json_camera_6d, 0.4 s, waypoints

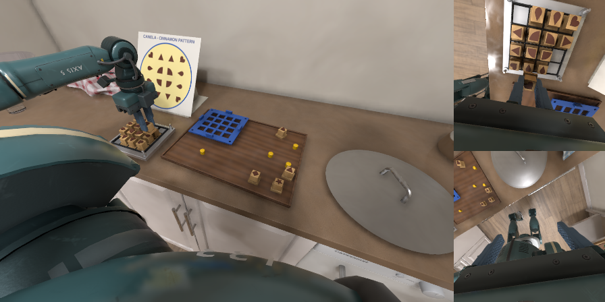R 288 -60 40, 0 72 70, 80 42 -43, 110. L -252 -84 571, 1 71 70, 42 -64 65, 22. Base. Head 37 44. Camera 1346, 0 -72 -70
{"right": {"position": [0.288, -0.060, 0.040], "rotation": [0.597, -0.560, 0.574, 0.802, 0.418, -0.427], "gripper": 0.110}, "left": {"position": [-0.252, -0.084, 0.571], "rotation": [-0.909, -0.288, 0.300, 0.416, -0.639, 0.647], "gripper": 0.022}, "base": [0.000, 0.000, 0.000], "head": [0.641, 0.773]}

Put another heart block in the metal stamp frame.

{"right": {"position": [0.288, -0.060, 0.040], "rotation": [0.597, -0.560, 0.574, 0.802, 0.417, -0.427], "gripper": 0.110}, "left": {"position": [-0.354, -0.086, 0.577], "rotation": [-0.931, -0.253, 0.263, 0.365, -0.653, 0.663], "gripper": 0.013}, "base": [0.000, 0.000, 0.000], "head": [0.641, 0.773]}
